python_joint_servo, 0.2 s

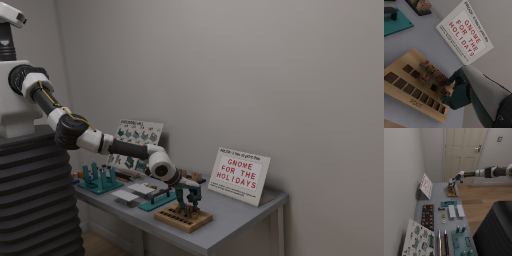R joints -8 58 62 82 -32 -43, 326 -678 58, 1 -17 -98, 100 4 0, 14, tips 15 27 124, 15 69 125, 6 44 72, -10 41 64, -21 39 58. Torso joints 461. Base. Camera -437 -1559 595, 66 72 -20, 72 -68 -8
arm.servo_j([-0.141, 1.019, 1.076, 1.436, -0.561, -0.752])
arm.gripper.move(0.014)
arm.move_thumb(0.015, 0.027, 0.124)
arm.move_index(0.015, 0.069, 0.125)
arm.move_middle(0.006, 0.044, 0.072)
arm.move_ring(-0.010, 0.041, 0.064)
arm.move_little(-0.021, 0.039, 0.058)
torso.move(0.461)
base.move(0.000, 0.000, 0.000)

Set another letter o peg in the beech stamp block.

arm.servo_j([-0.194, 1.048, 1.175, 1.373, -0.550, -0.618])
arm.gripper.move(0.006)
arm.move_thumb(0.016, 0.035, 0.123)
arm.move_index(0.016, 0.062, 0.124)
arm.move_middle(0.006, 0.044, 0.074)
arm.move_ring(-0.010, 0.040, 0.065)
arm.move_little(-0.021, 0.039, 0.059)
